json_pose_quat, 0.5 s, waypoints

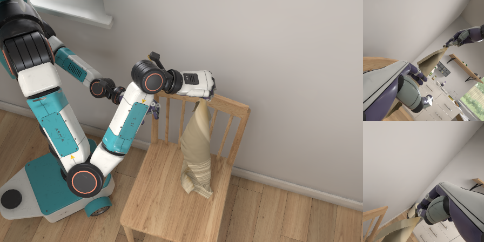R 432 -404 1186, 36 -7 -93, 87 -33 36, 0, tips 16 41 122, 23 49 119, 7 49 123, -8 29 64, -17 31 57. L 286 -299 988, -9 -100 0, -99 9 -13, 35, tips 15 -22 122, 23 -72 123, 6 -72 123, -9 -31 78, -18 -32 70. Camera 41 -901 2142, 26 41 -88, 88 -48 3
{"right": {"position": [0.432, -0.404, 1.186], "rotation": [0.134, 0.806, 0.561, 0.129], "gripper": 0.000, "thumb": [0.016, 0.041, 0.122], "index": [0.023, 0.049, 0.119], "middle": [0.007, 0.049, 0.123], "ring": [-0.008, 0.029, 0.064], "little": [-0.017, 0.031, 0.057]}, "left": {"position": [0.286, -0.299, 0.988], "rotation": [0.490, 0.444, -0.551, 0.509], "gripper": 0.035, "thumb": [0.015, -0.022, 0.122], "index": [0.023, -0.072, 0.123], "middle": [0.006, -0.072, 0.123], "ring": [-0.009, -0.031, 0.078], "little": [-0.018, -0.032, 0.070]}}

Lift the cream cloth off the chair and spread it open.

{"right": {"position": [0.432, -0.393, 1.189], "rotation": [0.120, 0.827, 0.537, 0.112], "thumb": [0.017, 0.059, 0.113], "index": [0.021, 0.043, 0.117], "middle": [0.005, 0.038, 0.117], "ring": [-0.008, 0.029, 0.063]}, "left": {"position": [0.304, -0.309, 1.011], "rotation": [0.494, 0.404, -0.446, 0.628], "gripper": 0.036, "thumb": [0.015, -0.021, 0.122], "index": [0.023, -0.073, 0.123], "middle": [0.006, -0.073, 0.123], "ring": [-0.009, -0.032, 0.078], "little": [-0.018, -0.032, 0.071]}}
